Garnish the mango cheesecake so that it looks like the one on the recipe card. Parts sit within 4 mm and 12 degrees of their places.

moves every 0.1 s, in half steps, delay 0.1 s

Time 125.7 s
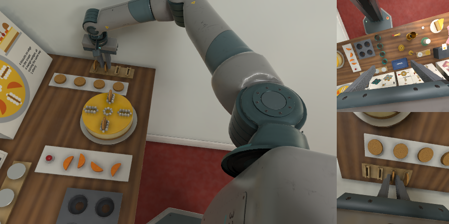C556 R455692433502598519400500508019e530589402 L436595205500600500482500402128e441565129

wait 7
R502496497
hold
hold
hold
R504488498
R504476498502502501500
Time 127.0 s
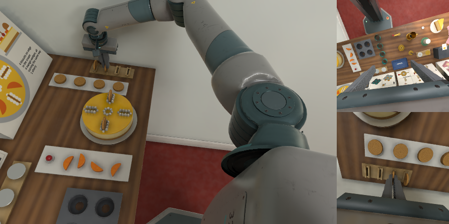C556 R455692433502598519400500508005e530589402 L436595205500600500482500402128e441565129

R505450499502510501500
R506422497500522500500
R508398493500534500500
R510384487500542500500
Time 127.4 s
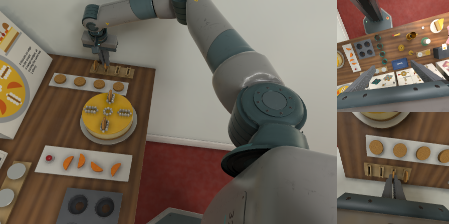C556 R456686433502598519401500512005e532587403 L436595205500600500482500402128e441565129

R519382472500548500500
R525386452500550500500
R532404424498552499500
R538428402499552497500
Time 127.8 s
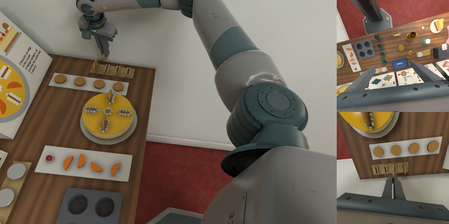C556 R458667429506598518407499538005e537581404 L436595205500600500482500402128e441565129

R546458385499552497500
R551480377499552497500e523492504
R553494373498552499500e519492504
R552498371498552499500
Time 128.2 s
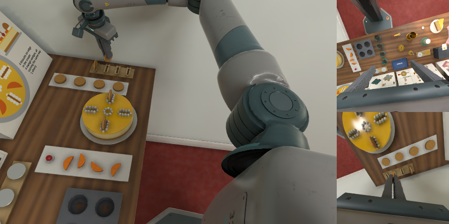C556 R464660415511598516419499559005e541580405 L436595205500600500482500402128e441565129

R553500369498552499500
R554502367498552499500
R556500368498552499500
R555498370498552499500
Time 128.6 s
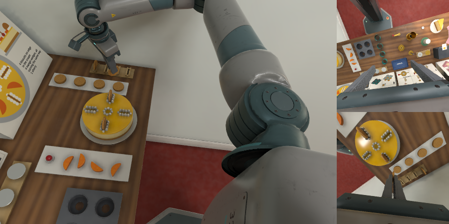C556 R473660393515598512441499581005e544579405 L436595205500600500482500402128e441565129

R551498377498552499500
R546498385498552499500
R538498402498552499500
R531498419498552499500
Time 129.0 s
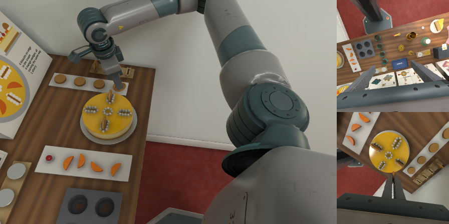C556 R480660375517598508465499594005e544580405 L436595205500600500482500402128e441565129

R524498442498550499500
R515500462498548499500
R509504480498542499500
R503508490500534500500
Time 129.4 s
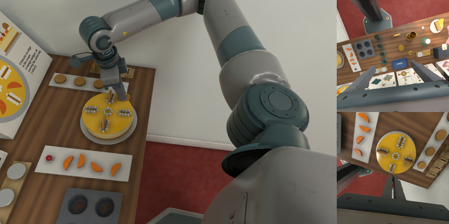C556 R483660366519598503488499599005e544580405 L436595205500600500482500402128e441565129

R502508497
R502508497
hold
hold
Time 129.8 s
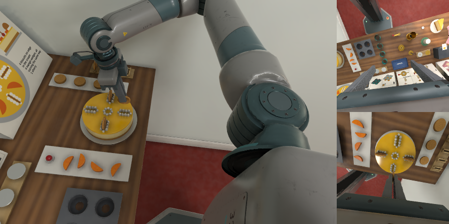C556 R484662365519598500503500600005e544581405 L436595205500600500482500402128e441565129

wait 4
R503498499
hold
hold
R501522498e493502500
R502546497e487504499
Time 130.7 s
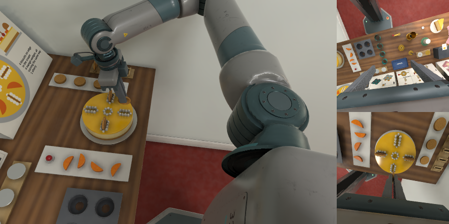C556 R484662365519598500503500600005e545581405 L436595205500600500482500402128e441565129

R502566497499500502500
R502570497
R503558499
R502542501
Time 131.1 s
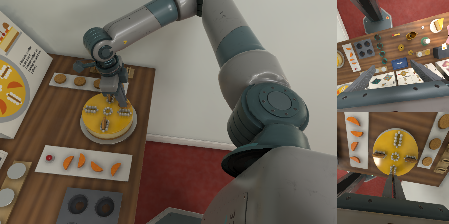C556 R484672365519598499503500600005e543583405 L435595205500600500482500402128e441565129

R503528499
R501516498
R501510498
R501506498500500500514
